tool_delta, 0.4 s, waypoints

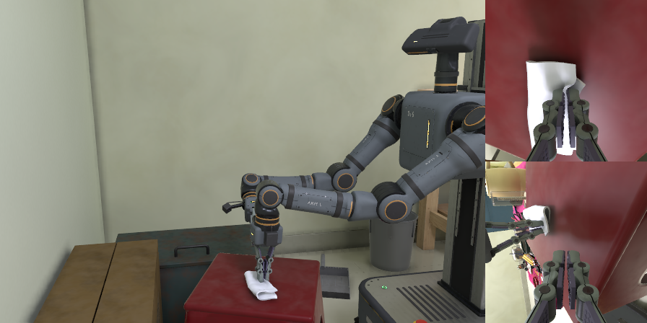R 31 522 1263, 4 54 -84, -3 84 54, 2. L 47 553 1091, -8 100 -2, 96 8 28, 2. Camera 1007, 0 21 98, 100 2 0

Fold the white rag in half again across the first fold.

R500500500500500500504 L497494472495500509498
